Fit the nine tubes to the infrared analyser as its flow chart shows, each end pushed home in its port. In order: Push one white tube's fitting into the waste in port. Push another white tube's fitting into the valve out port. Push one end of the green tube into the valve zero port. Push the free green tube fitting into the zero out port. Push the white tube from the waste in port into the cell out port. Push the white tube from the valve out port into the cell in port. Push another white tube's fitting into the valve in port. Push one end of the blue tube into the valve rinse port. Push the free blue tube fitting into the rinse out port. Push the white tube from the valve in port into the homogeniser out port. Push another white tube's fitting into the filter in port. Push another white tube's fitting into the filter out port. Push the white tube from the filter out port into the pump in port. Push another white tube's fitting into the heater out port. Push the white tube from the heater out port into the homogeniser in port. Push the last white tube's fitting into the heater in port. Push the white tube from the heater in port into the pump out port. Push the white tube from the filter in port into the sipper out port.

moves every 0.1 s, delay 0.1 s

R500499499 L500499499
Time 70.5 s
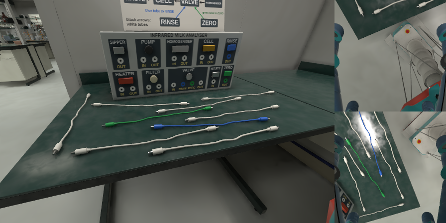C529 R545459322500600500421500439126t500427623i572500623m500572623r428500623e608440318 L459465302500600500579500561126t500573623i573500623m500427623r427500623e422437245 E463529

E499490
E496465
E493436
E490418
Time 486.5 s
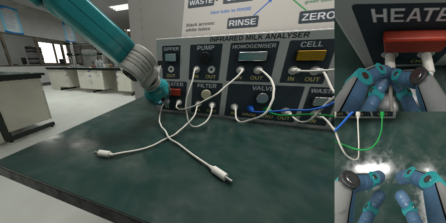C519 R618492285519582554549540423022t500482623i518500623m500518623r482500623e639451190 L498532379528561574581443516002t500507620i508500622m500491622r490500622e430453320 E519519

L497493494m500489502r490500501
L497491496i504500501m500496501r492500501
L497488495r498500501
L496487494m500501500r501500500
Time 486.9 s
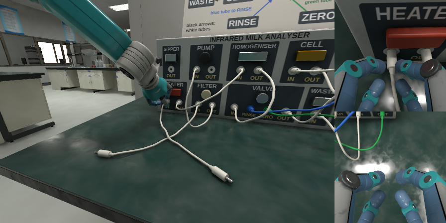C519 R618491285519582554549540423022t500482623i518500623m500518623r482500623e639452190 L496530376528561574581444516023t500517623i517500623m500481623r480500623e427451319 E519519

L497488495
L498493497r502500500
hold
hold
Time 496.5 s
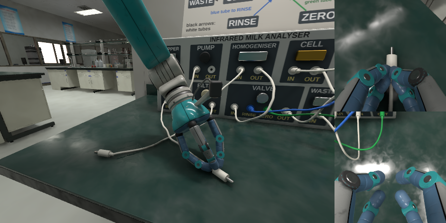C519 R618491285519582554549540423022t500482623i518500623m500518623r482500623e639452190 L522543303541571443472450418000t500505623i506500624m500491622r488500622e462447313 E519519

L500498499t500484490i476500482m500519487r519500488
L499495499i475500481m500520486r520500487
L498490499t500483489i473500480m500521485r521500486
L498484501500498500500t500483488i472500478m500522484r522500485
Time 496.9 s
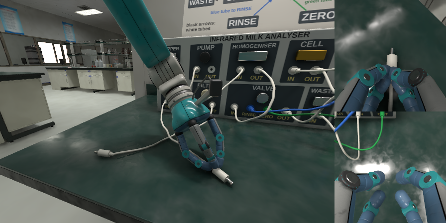C519 R618491285519582554549540423022t500482623i518500623m500518623r482500623e639451190 L522541303541571443472450418000t500504622i506500624m500492622r488500622e461445312 E519519

L499480504500495500500t500482488i471500477m500523483r523500484
L499479507500491500500t500482487i470500476m500524482r524500483
L499481509500488500500t500481487i469500475m500525481r525500482
L499483509500487500500t500481486i469500473m500526480r526500481
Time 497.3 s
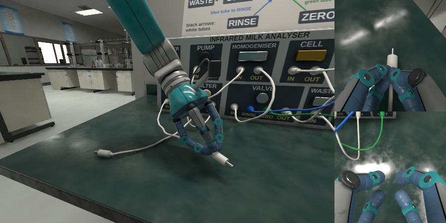C519 R618491285519582554549540423022t500482623i518500623m500518623r482500623e639451190 L521534306546571447481450416000t500503622i506500624m500492622r488500622e458440311 E519519

L499485508500486500500t500480485i468500472m500527479r527500480
L499487507500486500500i467500471m500528478r528500479
L499488506500487500500t500479484i467500470m500528477r528500478
L499488505500487500500
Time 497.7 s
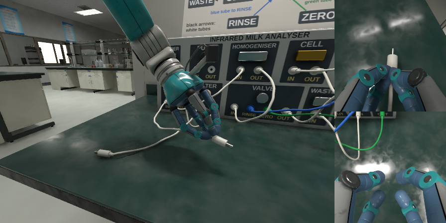C519 R618491285519582554549540423022t500482623i518500623m500518623r482500623e639451190 L521529310556571458499450413000t500503622i506500624m500492622r489500622e452434310 E519519

L499489504500487500500
L500491504500488500500
L500493503500489499500
L500495502500491500500
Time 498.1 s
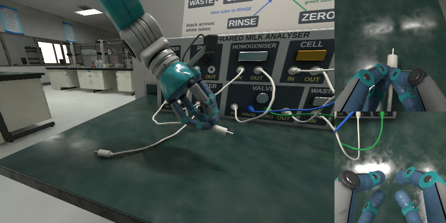C519 R618491285519582554549540423022t500482623i518500623m500518623r482500623e639451190 L521525312564571471516450415000t500503622i506500624m500492622r489500622e446430309 E519519

L499496501500494500500
L500497500500497500500
hold
hold
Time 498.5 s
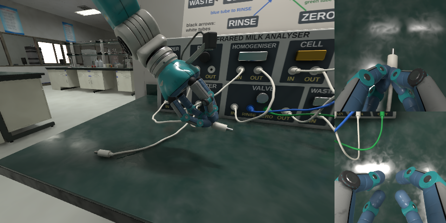C519 R618491285519582554549540423022t500482623i518500623m500518623r482500623e639452190 L521524313566571474522450416000t500503622i506500624m500492622r489500622e444430309 E519519

L500494501501497499500
L499489504501493499500
L498484506500489499500
L499481507500486498500
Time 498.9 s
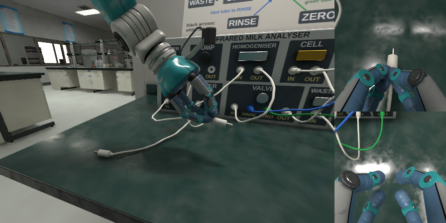C519 R618491285519582554549540423022t500482623i518500623m500518623r482500623e639452190 L521522314568570480527450418000t500503622i506500624m500492622r489500622e442429309 E519519

L500481508500484498500
L500482509500484498500
L501482509500485498500
L501482510500485498500
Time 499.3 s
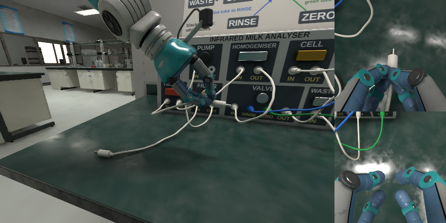C519 R618491285519582554549540423022t500482623i518500623m500518623r482500623e639451190 L522514319573568496544449426000t500503622i506500624m500492622r489500622e433427308 E519519

L501483510501484498500
L501485509501484498500
L501486510500484498500e484515507
L502486511500485498500r526500480
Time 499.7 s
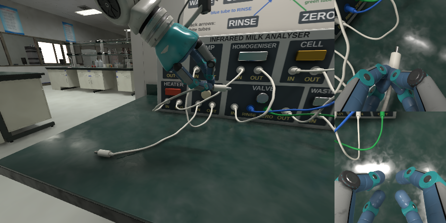C519 R618491285519582554549540423022t500482623i518500623m500518623r482500623e639451190 L522507324573566517561447441000t500502621i506500624m500493621r490500621e422433311 E519519

L503488511501485498500
L503491511501484498500
L503492511501484498500m500526478
L503492510501484498500
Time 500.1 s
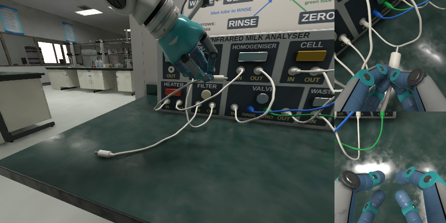C519 R618492285519582554549540423022t500482623i518500623m500518623r482500623e639452190 L524504330569564534572446456000t500502621i506500624m500493621r490500621e421438313 E519519

L503493510501484499500
L503494510501485499500
L504494510501485499500
L504494510501484499500e519498501
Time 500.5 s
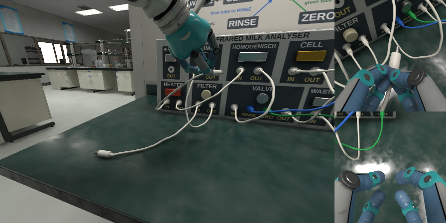C519 R618492285519582554549540423022t500482623i518500623m500518623r482500623e639452190 L525502335561562548578445471000t500502621i506500624m500493621r490500621e425440315 E519519

L505494512502484499500
R500499499 L505494512502484499500
L506495513501484499500
L507497514501484499500
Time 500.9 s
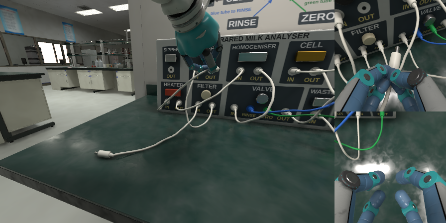C519 R618492285519582554549540423022t500482623i518500623m500518623r482500623e639452190 L527500341549560563582444490000t500502621i506500624m500493621r490500621e433439315 E519519

L508497516502485499500e525501498
L508498519502485499500
L508499523501484499500
L508501525501485499500
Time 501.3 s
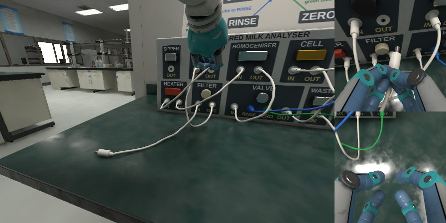C519 R618491285519582554549540423022t500482623i518500623m500518623r482500623e639451190 L530499351531558575581443511000t500502621i506500624m500493621r490500621e447441315 E519519

L507502524501488500500
L506501520501492500500
L505500515
L504500511
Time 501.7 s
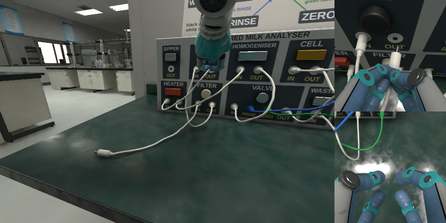C519 R618491285519582554549540423022t500482623i518500623m500518623r482500623e639451190 L533501360521557579579442521000t500502621i506500624m500493621r490500621e454445315 E519519

L502499505500500500500
hold
hold
hold
hold
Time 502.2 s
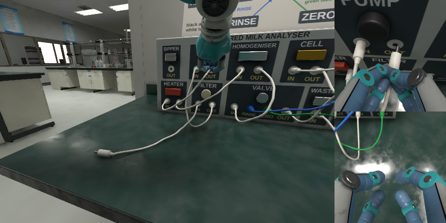C519 R618491285519582554549540423022t500482623i518500623m500518623r482500623e639451190 L534501362521558579579443521000t500502621i506500624m500493621r490500621e454446315 E519519

hold
L499499500
L498499501
L498499501
L499498501
hold
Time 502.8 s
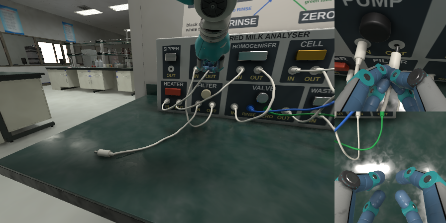C519 R618491285519582554549540423022t500482623i518500623m500518623r482500623e639451190 L533501362521558579579443521000t500502621i506500624m500493621r490500621e454446315 E519519

L500498501
L500498501
L500498501e502497499
hold
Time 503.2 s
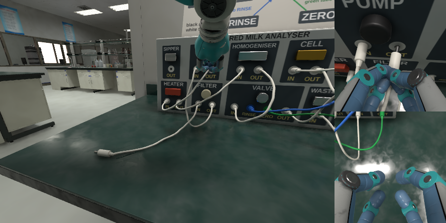C519 R618491285519582554549540423022t500482623i518500623m500518623r482500623e639451190 L533501363521558579579443521000t500502621i506500624m500493621r490500621e454446315 E519519

L500498500
L500499501
L501498501500499500500
L501497500500497500500t500479483i465500468m500528476r528500478
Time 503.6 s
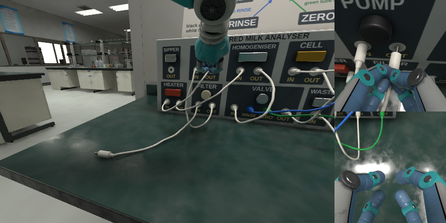C519 R618492285519582554549540423022t500482623i518500623m500518623r482500623e639452190 L533502363521558579579443521000t500502621i506500624m500493621r490500621e455446315 E519519

L502497500500496500500t500476480i462500462m500531471r531500473
L502497500500496500500t500474477i460500457m500533467r533500469
L503497500500495500500t500473476i459500455m500535465r535500467
L503497500500495500500
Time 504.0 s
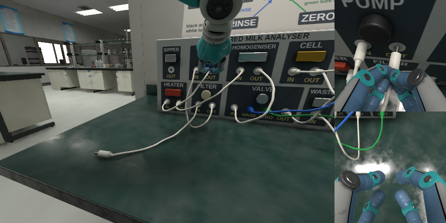C519 R618492285519582554549540423022t500482623i518500623m500518623r482500623e639452190 L534502363517558580578443525000t500502621i506500624m500493621r490500621e457446314 E519519

L503497500500495500500
L502497500500496500500
L501497501500497500500
L501497502
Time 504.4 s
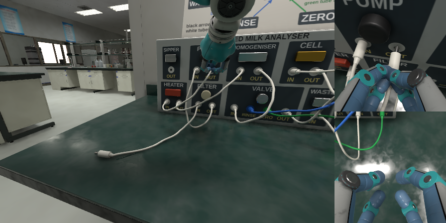C519 R618492285519582554549540423022t500482623i518500623m500518623r482500623e639452190 L535502363511559580576443531000t500502621i505500624m500493621r490500621e461447313 E519519

L501497503
L501498505
R500499500 L500499500
L499498500
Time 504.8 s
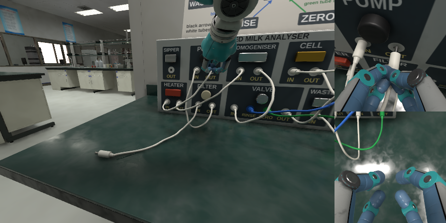C519 R618492285519582554549540423022t500482623i518500623m500518623r482500623e639452190 L535502363510559580576444532000t500502621i505500624m500493621r490500621e461447313 E519519

hold
Lm500535464
hold
hold
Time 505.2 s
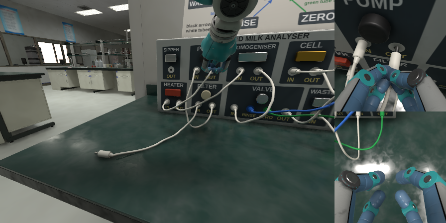C519 R618492285519582554549540423022t500482623i518500623m500518623r482500623e639452190 L535502363510559580576443531000t500502621i505500624m500493621r491500621e461447313 E519519

hold
L499498500
Lt500476479i461500460m500532469r532500471
L498498500t500478483i464500466m500530474r529500476
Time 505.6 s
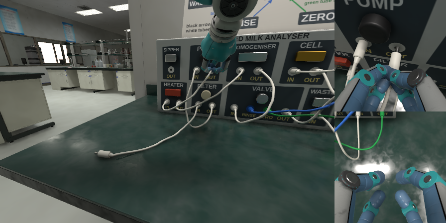C519 R618492285519582554549540423022t500482623i518500623m500518623r482500623e639452190 L535502363510559580576443531000t500502621i505500624m500493621r491500621e461447313 E519519

Lt500481485i467500470m500526478r526500480
L500499500
L501499500
L500499501
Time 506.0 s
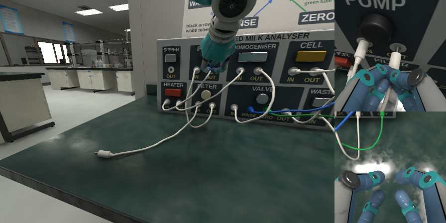C519 R618492285519582554549540423022t500482623i518500623m500518623r482500623e639452190 L535502363510559580576443532000t500502621i506500624m500493621r491500621e461447313 E519519

L500498501t500483488i470500475m500523482r523500484
L500498501t500487492i476500482m500517488r517500489
L501498501
L500498501
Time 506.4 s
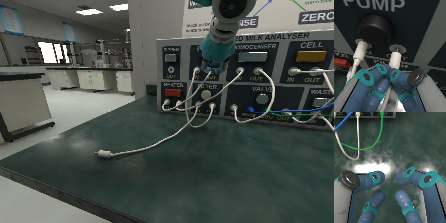C519 R618492285519582554549540423022t500482623i518500623m500518623r482500623e639452190 L535502364510559580576443532000t500503622i506500624m500493621r490500621e461447313 E519519

L500498502
L500498502t500484488i471500477m500521484r521500485
L501498502t500481486i467500473m500525480r524500482
L501498502t500483487i469500475m500523482r523500484
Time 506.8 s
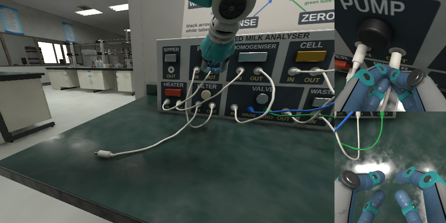C519 R618492285519582554549540423022t500482623i518500623m500518623r482500623e639452190 L535502365510559580576443532000t500502622i506500624m500493621r490500621e461448313 E519519

L500497502t500486490i473500480m500519486r519500488
L500497502t500483488i469500475m500523482r523500484
L500497502t500484489i471500477m500521484r521500486
L500498503t500483488i469500475m500523482r523500484
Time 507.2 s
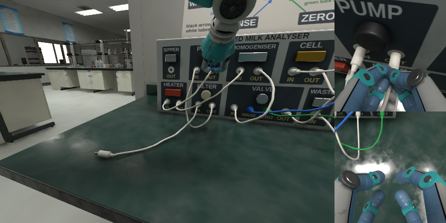C519 R618492285519582554549540423022t500482623i518500623m500518623r482500623e639452190 L536502366510559580576443532000t500502621i506500624m500493621r490500621e461448313 E519519

L501498504t500480485i466500470m500527478r526500480
R500499500 L500499500500500500500t500477480i462500462m500531471r531500473
L499498500t500476479i461500459m500533469r532500471
Li461500460
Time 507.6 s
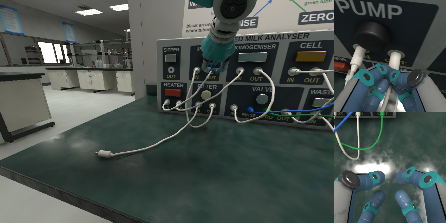C519 R618492285519582554549540423022t500482623i518500623m500518623r482500623e639452190 L536502366510559580576444532000t500501621i506500624m500493621r490500621e462448313 E519519

hold
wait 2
L499498499501499499500m500532469
L498498498t500483486i469500471m500526478r526500480
L498498496t500500497i489500490m500508493r509500494
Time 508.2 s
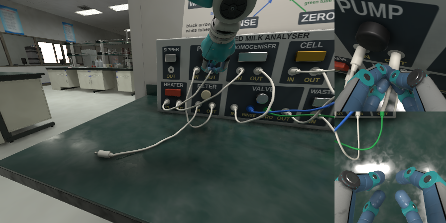C519 R618492285519582554549540423022t500482623i518500623m500518623r482500623e639452190 L536502365510558581575443532000t500501621i506500624m500493621r490500621e461448313 E519519

L497498494t500514502i509500498m500492501r494500501
L497496492t500515502i511500499m500489502r492500502
L498494490m500487504r490500503
L499493491t500506501m500493502r493500502
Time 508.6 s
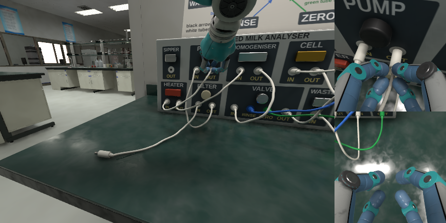C519 R618492285519582554549540423022t500482623i518500623m500518623r482500623e639452190 L535501364510558581575443532015t500514622i513500622m500486622r485500622e461447313 E519519

L499492491r498500501
L499491490
L498492491r501500500
L499495494
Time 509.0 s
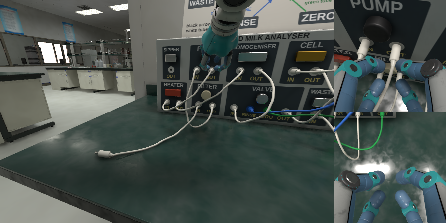C519 R618492285519582554549540423022t500482623i518500623m500518623r482500623e639452190 L535498360510558581575443532023t500518623i517500623m500482623r482500623e460445313 E519519

Lm500501500
hold
hold
L495495493499497500500
L489492485498494500500
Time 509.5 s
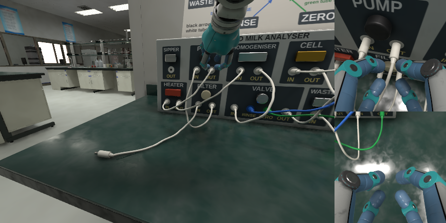C519 R618492285519582554549540423022t500482623i518500623m500518623r482500623e639452190 L534498359510558581575443532022t500518623i517500623m500482623r482500623e460444312 E519519

L484490476497490500500
L480490470496487500500
L479491471496485500500
L479492475496485500500
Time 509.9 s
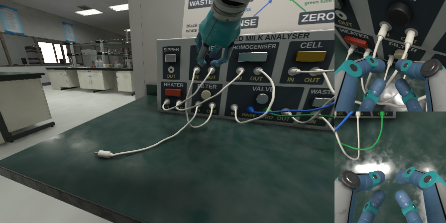C519 R618492285519582554549540423022t500482623i518500623m500518623r482500623e639452190 L526495348497562578569444547022t500518623i517500623m500483623r482500623e459439311 E519519

L480496480496485500500
L480498484498484500500
L481500486499484500500e503496497
L482501487499485500500
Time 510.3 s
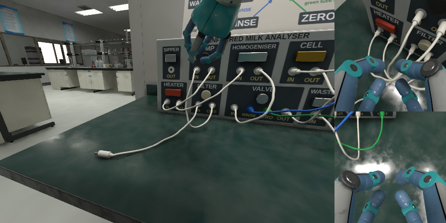C519 R618492285519582554549540423022t500482623i518500623m500518623r482500623e639452190 L518494341482566573557446562022t500518623i517500623m500483623r482500623e459438310 E519519

L483504488499485500500e504496496
L483506488499485499500e505493494
L484506489499485499500e505491493
L483506490499485500500e506491493
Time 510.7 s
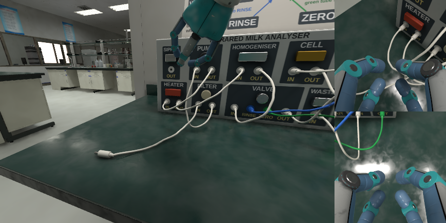C519 R618492285519582554549540423022t500482623i518500623m500518623r482500623e639452190 L509496335465567565539447575022t500518623i517500623m500483623r482500623e461435307 E519519

L483508490499484500500e506493493
L484510491499484499500e505495495
L484511491499485499500
L484511491499485499500
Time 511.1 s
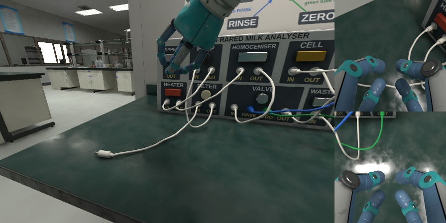C519 R618492285519582554549540423022t500482623i518500623m500518623r482500623e639452190 L503500331452568556522448582022t500518623i517500623m500483623r482500623e463433305 E519519

L483513492499485500500e501503501
L482513493499485500500e502498498
L482513491499485499500
L481513490499485499500
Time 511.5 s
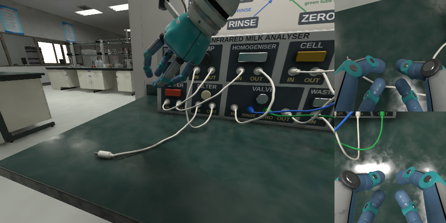C519 R618493285519582554549540423022t500482623i518500623m500518623r482500623e639452190 L494508327441569541500449586022t500518623i517500623m500483623r482500623e463434306 E519519

L481514491499485499500
L481514491499485500500
L480517490500484500500
L480520490500484500500
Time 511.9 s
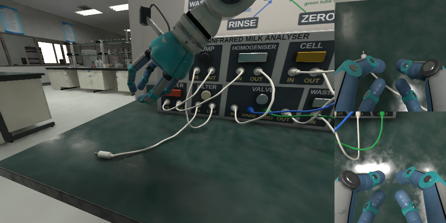C519 R618493285519582554549540423022t500482623i518500623m500518623r482500623e639452190 L485515323433570525479450584022t500518623i517500623m500483623r482500623e460438310 E519519

L479526490500485500500
L478529489500486500500
L479528489500487499500
L482525490500488499500
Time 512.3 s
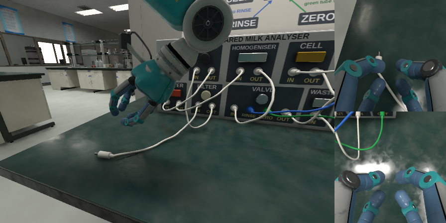C519 R618493285519582554549540423022t500482623i518500623m500518623r482500623e639452190 L477526318430570512463450578022t500518623i517500623m500483623r482500623e457444313 E519519

L486519492500491500500
L490513494500494500500
L495506496500497500500
hold
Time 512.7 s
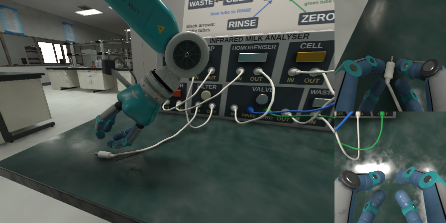C519 R618493285519582554549540423022t500482623i518500623m500518623r482500623e639452190 L471535315429570502452450572022t500518623i517500623m500483623r482500623e454449316 E519519

hold
hold
L500499500
L500501499
L500503499
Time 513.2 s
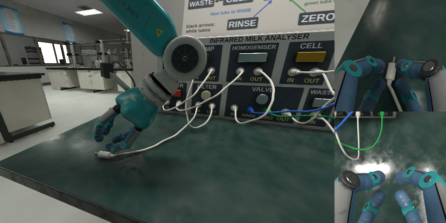C519 R618493285519582554549540423022t500482623i518500623m500518623r482500623e639452190 L470536314429570501451450572022t500518623i517500623m500483623r482500623e454450316 E519519

L499504499
L499504499500499499500
L500503498
L500503499
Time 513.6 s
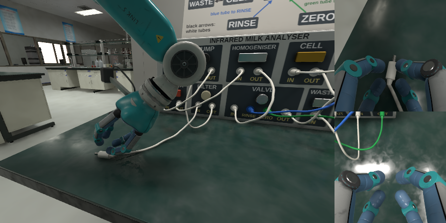C519 R618493285519582554549540423022t500482623i518500623m500518623r482500623e639452190 L470538314429571501451450571022t500518623i517500623m500483623r482500623e454451316 E519519

L499504499
L499505499
L500505499
L500504500
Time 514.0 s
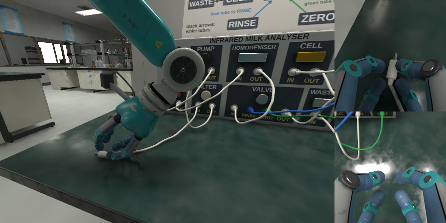C519 R618493285519582554549540423022t500482623i518500623m500518623r482500623e639452190 L470541314429571500450450571022t500518623i517500623m500483623r482500623e455453317 E519519

L499504500
L499503499
L500502499
L501502499
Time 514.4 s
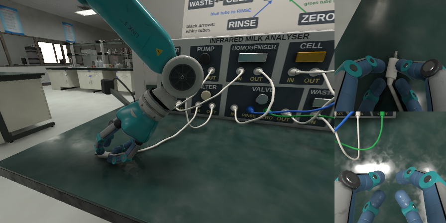C519 R618493285519582554549540423022t500482623i518500623m500518623r482500623e639452190 L470543314429571500450450571022t500518623i517500623m500483623r482500623e455455317 E519519

L500502499
L500498500m500499500
L499498500
hold
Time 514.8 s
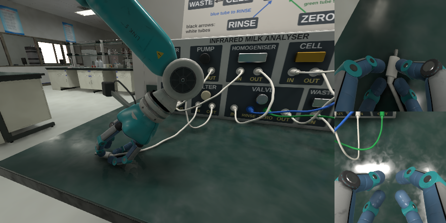C519 R618493285519582554549540423022t500482623i518500623m500518623r482500623e639452190 L470544314430571500450450571021t500518623i517500623m500483623r483500623e456455317 E519519

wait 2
Lr498500500
Lm500498501r498500501
L500499498
Lt500497500i497500500m500502501r501500501
Lt500495500i496500500m500504500r504500500
Li496500500m500505500r504500500
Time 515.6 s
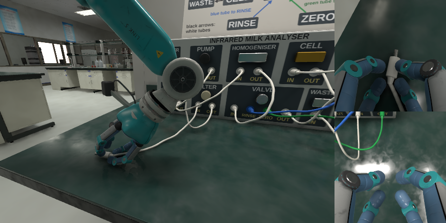C519 R618493285519582554549540423022t500482623i518500623m500518623r482500623e639452190 L470544314430571500450450571019t500516623i516500623m500484623r484500623e456455317 E519519

Lt500495500i495500500m500505500r505500500
Lt500495500i495500500m500505500r505500500
Lt500495500i495500500m500500499r503500500
Lt500495500i495500500m500500499r500500499
